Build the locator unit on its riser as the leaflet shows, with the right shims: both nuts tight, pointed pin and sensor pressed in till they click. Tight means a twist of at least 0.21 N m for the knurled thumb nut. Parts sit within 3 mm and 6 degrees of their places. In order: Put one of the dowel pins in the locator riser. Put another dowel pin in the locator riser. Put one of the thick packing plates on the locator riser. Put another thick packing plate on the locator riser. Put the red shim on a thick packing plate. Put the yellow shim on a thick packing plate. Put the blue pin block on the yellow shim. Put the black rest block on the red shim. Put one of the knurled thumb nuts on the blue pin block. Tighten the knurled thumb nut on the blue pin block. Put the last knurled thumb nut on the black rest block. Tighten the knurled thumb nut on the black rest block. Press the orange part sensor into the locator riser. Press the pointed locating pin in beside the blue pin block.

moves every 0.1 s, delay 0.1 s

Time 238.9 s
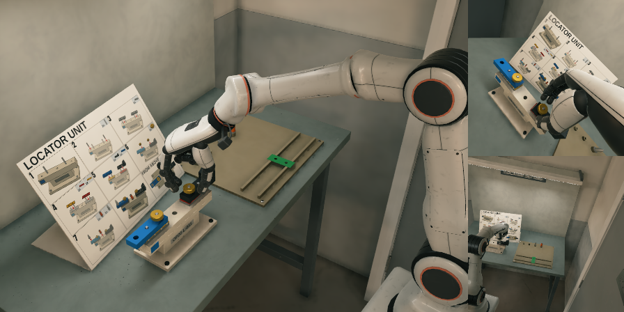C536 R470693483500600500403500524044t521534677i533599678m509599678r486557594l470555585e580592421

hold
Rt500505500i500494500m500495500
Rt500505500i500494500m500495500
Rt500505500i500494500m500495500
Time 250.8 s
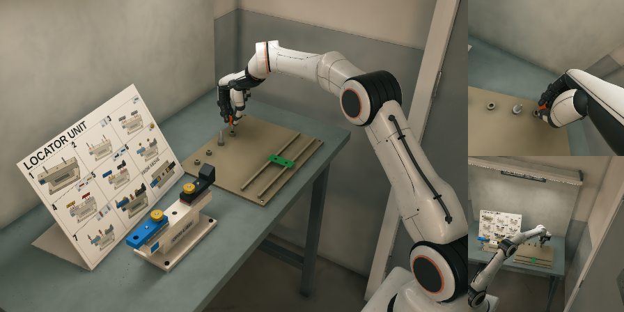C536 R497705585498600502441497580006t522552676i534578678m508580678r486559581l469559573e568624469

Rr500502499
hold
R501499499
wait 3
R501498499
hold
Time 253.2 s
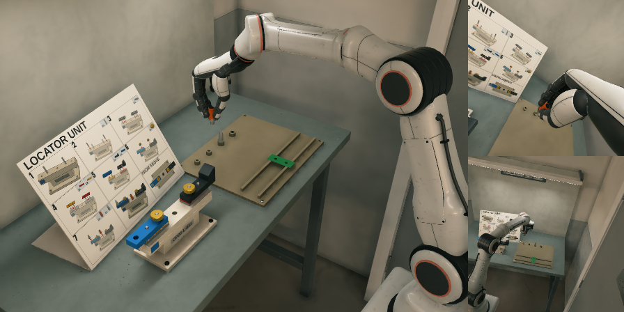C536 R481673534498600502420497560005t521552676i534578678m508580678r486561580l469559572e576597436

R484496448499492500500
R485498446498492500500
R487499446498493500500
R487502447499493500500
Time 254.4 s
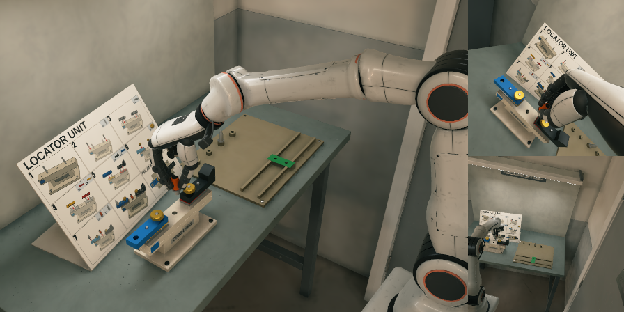C536 R463686472499600502405499533005t521552676i534578678m508580678r486561580l469559572e582591416

R498517492499498501500
R500509498
hold
hold
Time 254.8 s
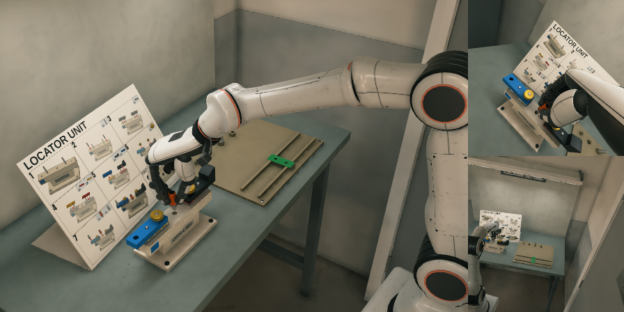C536 R462691470499600501405498531005t521552676i534578678m508580678r486561580l469559572e581592417

hold
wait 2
R501499501
hold
hold
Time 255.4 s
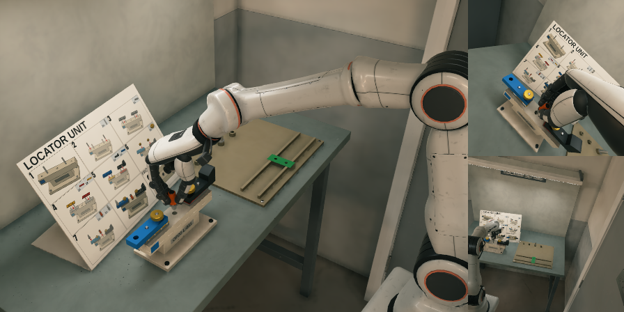C536 R462691470499600501405498531005t521552676i534578678m508580678r486561580l469559572e581592417

hold
R503501498501500504500
R505503498502500506500
R505504499501500504500
R502503500500500502500
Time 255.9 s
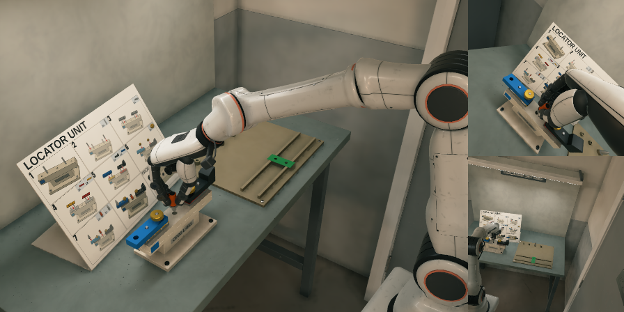C536 R462692470494600503405494531005t521552676i534578678m508580678r486561580l469559572e583591416

hold
hold
hold
R501500499
Rt500523492m500486493
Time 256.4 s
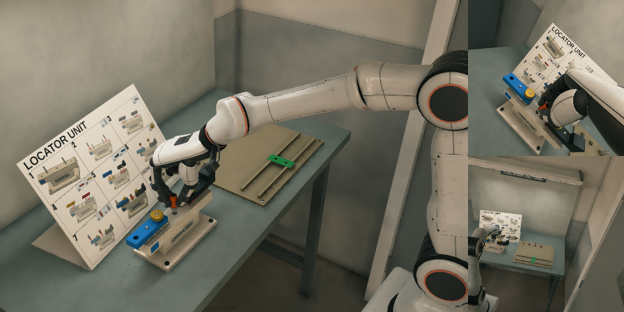C536 R462693470493600503405492531005t521552676i534578678m508580678r486561580l469559572e583591416

R501502499
R502502500
R502503500
R501502500
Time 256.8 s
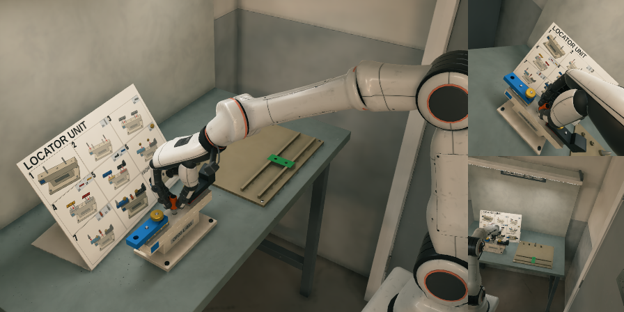C536 R463694470493600503405492531005t521552676i534578678m508580678r486561580l469559572e583591416

hold
hold
hold
R501502499
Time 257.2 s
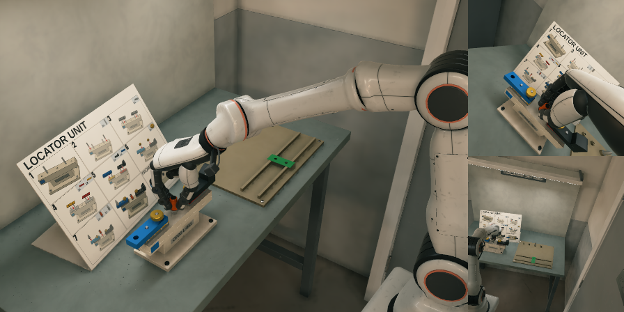C536 R463694470493600503405492531005t521552676i534578678m508580678r486561580l469559572e583591416

R500505499
R500506500
R500505500
R500505499
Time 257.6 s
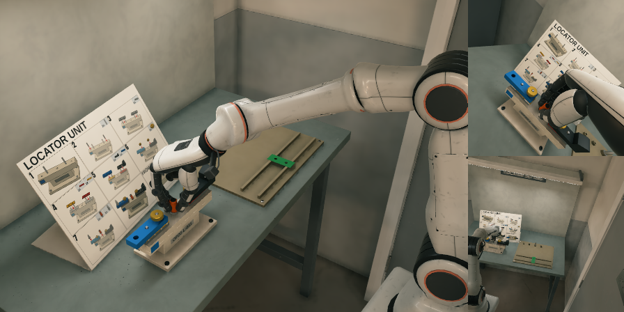C536 R462696470493600503405492531005t521552676i533577678m508580678r486561580l469559572e582591417

R500504499
R500505499
R500506499
R500506499
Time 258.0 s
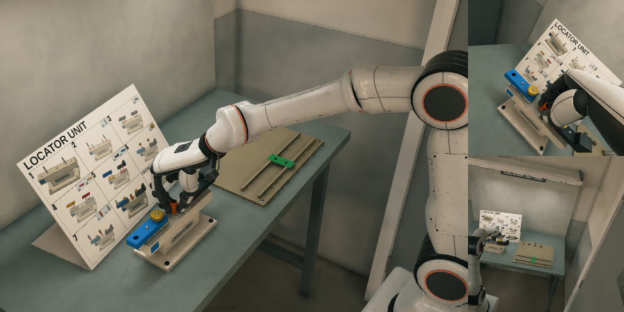C536 R462698470493600503405492531005t521552676i533577677m508579678r486561580l469559572e581592417

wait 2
R501506499
R502506499
R501506500
R500506500
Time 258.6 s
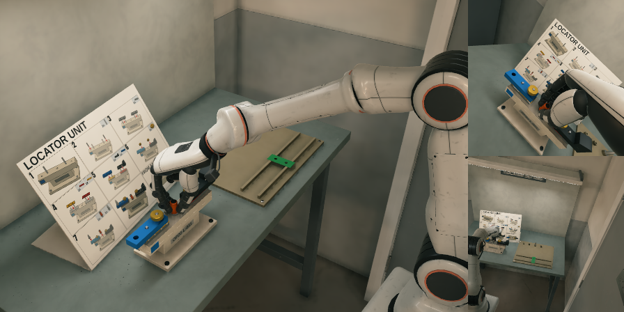C536 R462698470492600503405492531005t521552676i533577677m508580678r486561580l469559572e581592417

R499506499
R498506498
R499506497
R500506496
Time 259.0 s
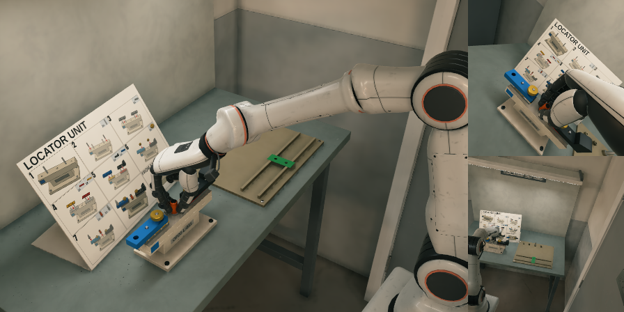C536 R462698470492600503405492531005t521552676i533577677m508579678r486561580l469559572e581592417

R500506497
R500506499
R500507499
hold
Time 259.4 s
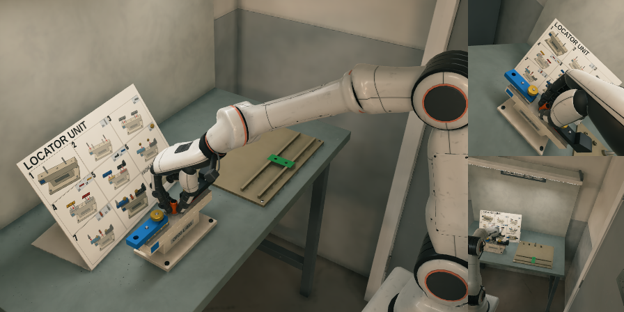C536 R462698470492600503405492531005t521552676i533577677m508579678r486561580l469559572e581592417

R499507498
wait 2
R499503498
R499499498
R499497498
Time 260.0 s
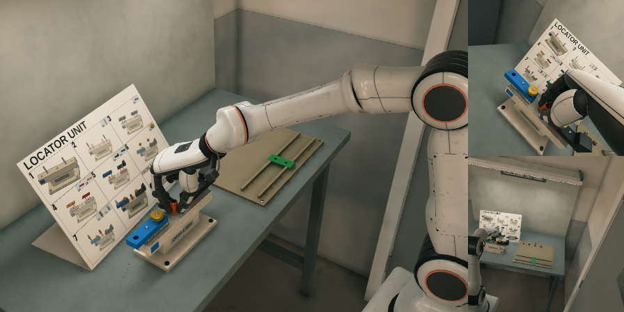C536 R462698470493600503405492531005t521552676i533577677m508579678r486561580l469559572e581592417

R499495498
hold
hold
R500498498t501518494i498492497m500490495
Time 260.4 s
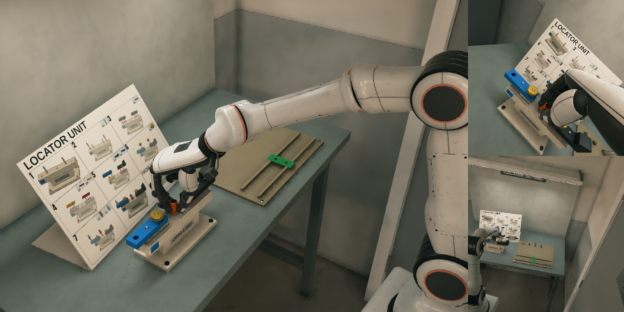C536 R462697470493600502405493531005t521552676i533577677m508580678r486561580l469559572e581592417

R500499498t500506498i499497499m500496498
Rt500499500i500501500m500501500
R500496499t500499500i500501500m500501500
R500490499t500499500i500502500m500502500
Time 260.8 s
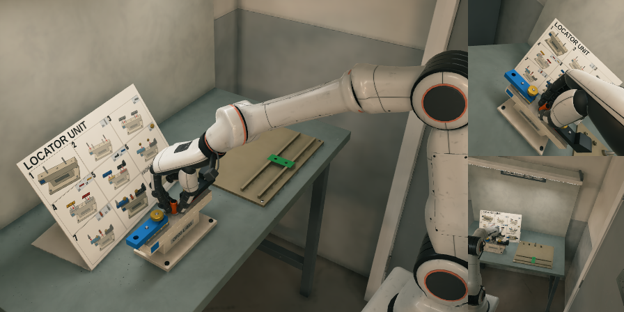C536 R462697470493600503405492531008t520550677i534578678m508581678r486561580l469559572e581592417

R500483499t500498500i500502500m500502500
R501473500t500495499i500507500m500505499r500499502l500499502
R501467500t501489499i500512500m500511499r500498506
R501476501t501487500i500515501m501513500r500498505l501497507
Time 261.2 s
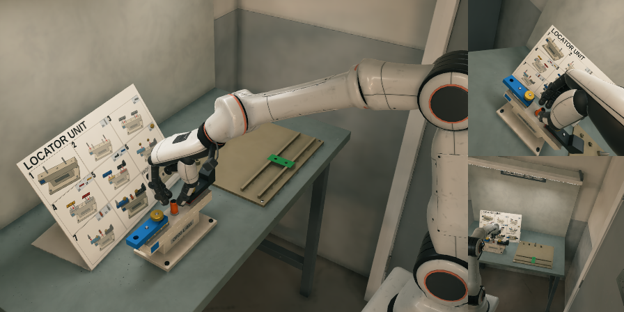C536 R462689470492600503405492531017t520546676i533583677m508586678r486560581l469559573e583591416

Rt501492500i500511500r500498509l501499504
R501500500i500506500l501498507
Rr500499507l501499506
Rr500500503
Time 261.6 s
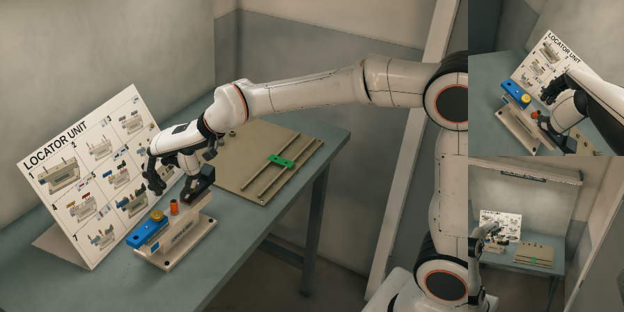C536 R462685470493600503405492531040t521536676i533596678m509597678r486558591l469556581e585591415

Rr500500502
R503497508m500499499l500500501
R507494522t501508499i500497499m500495498r500500499l500500499
R511493535500499500500t500501501i500499501m500497500r499500500l500500501
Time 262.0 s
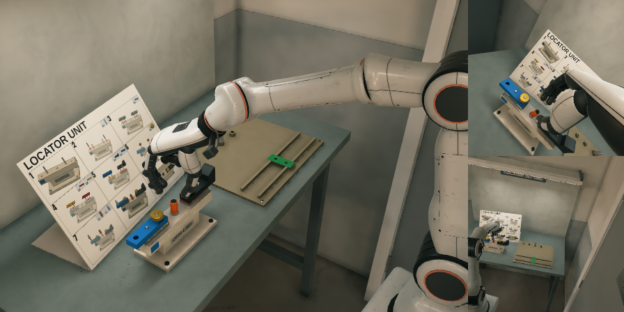C536 R462684472493600503405492531039t521536676i533597678m509596678r486557594l470556584e585591415

R513494543t500503501i500497501m500498501
R513495547500499500500t500508498i499496499m500496499r500500499l501500500
R513495549t500501500i500498500m500499500r500500501l501500500
R513496549500499499500
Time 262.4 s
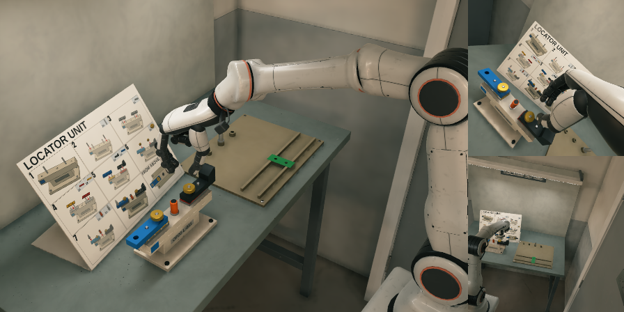C536 R467682491493600502405492529027t522543675i533592677m509591677r486557593l470556584e582592420

R513497549m500502501r500500501
R514499548
R514501548500499500500
R514503548
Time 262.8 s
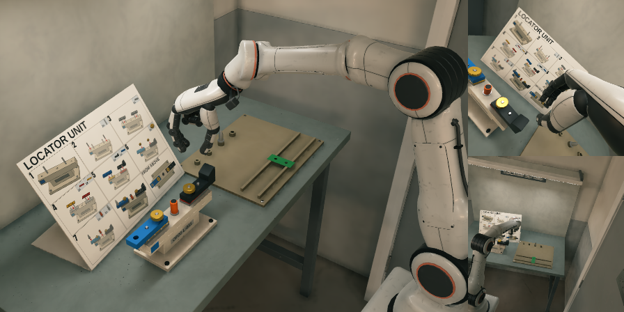C536 R473681512494600502404494528032t521539677i533593678m509593678r486557594l470556584e578595430

R513504549
R513504549501500500500
R514504548501499500500
R514506548
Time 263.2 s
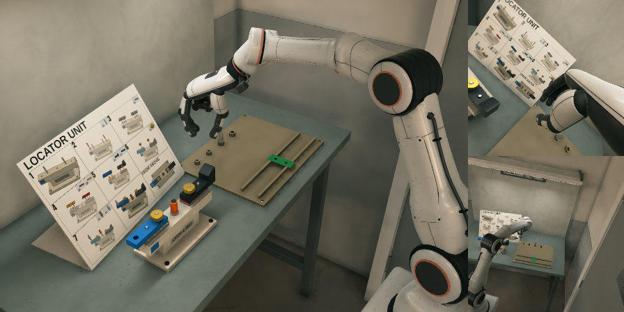C536 R479684536494600501404494526032t521539677i533593678m509593678r486557594l470556584e573604447

R513507549500499500500
R513511547
R514516545
R513521542501500500500
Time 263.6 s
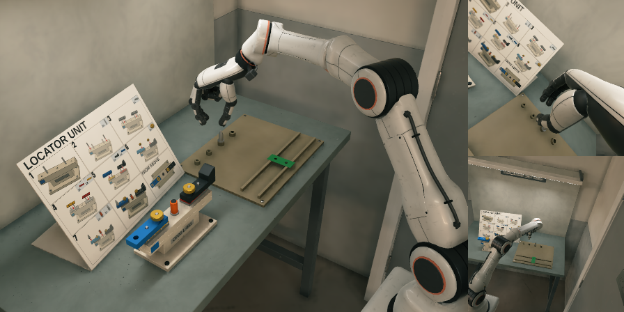C536 R484689557495600500403495525032t521539677i533593678m509593678r486557594l470556584e570616463

R512525539501499500500
R509526530
R506525519
R502518509
